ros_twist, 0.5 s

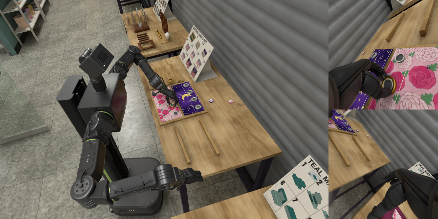R 469 -421 197, 0 0 -100, 82 57 0, 81, tips 13 -10 103, 18 89 104, 3 89 105, -11 90 102, -24 88 86. L 377 249 24, 1 0 -100, -97 24 -1, 26, tips 12 -20 105, 20 -60 106, 5 -59 106, -8 -34 55, -18 -33 50. Base. Camera 499 -860 1065, -12 71 -70, 99 4 -13

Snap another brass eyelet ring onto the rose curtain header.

right_twist: {linear: {x: 0.000, y: 0.000, z: 0.000}, angular: {x: 0.00, y: 0.00, z: 0.00}}
right_gripper: {position: 0.081}
right_thumb: {thumb_x: 0.000, thumb_y: 0.000, thumb_z: 0.000}
right_index: {index_x: 0.000, index_y: 0.000, index_z: 0.000}
right_middle: {middle_x: 0.000, middle_y: 0.000, middle_z: 0.000}
right_ring: {ring_x: 0.000, ring_y: 0.000, ring_z: 0.000}
right_little: {little_x: 0.000, little_y: 0.000, little_z: 0.000}
left_twist: {linear: {x: 0.000, y: 0.000, z: 0.007}, angular: {x: 0.00, y: 0.00, z: 0.00}}
left_gripper: {position: 0.030}
left_thumb: {thumb_x: -0.005, thumb_y: -0.002, thumb_z: 0.000}
left_index: {index_x: 0.000, index_y: 0.000, index_z: 0.000}
left_middle: {middle_x: 0.000, middle_y: 0.000, middle_z: 0.000}
left_ring: {ring_x: 0.000, ring_y: 0.000, ring_z: 0.000}
left_little: {little_x: 0.000, little_y: 0.000, little_z: 0.000}
cmd_vel: {linear: {x: 0.000, y: 0.000}, angular: {z: 0.000}}
